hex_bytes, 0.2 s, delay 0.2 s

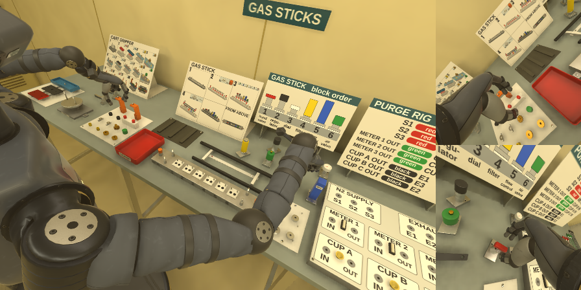R 365 588 540, 0 100 0, 82 0 57, 37, tips 15 21 125, 24 73 126, 6 73 125, -10 41 66, -21 39 60. L -395 486 800, 0 100 0, -71 -1 -71, 43, tips 15 -18 125, 23 -76 126, 6 -75 125, -10 -40 66, -21 -39 59. Base. Camera 1520, 5 66 75, 100 -8 0

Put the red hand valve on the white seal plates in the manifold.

8008028338008008009D48008008008008008008008008008008008008008008008008008008008008008E1800800800800800800800800800800800800800800800800800800
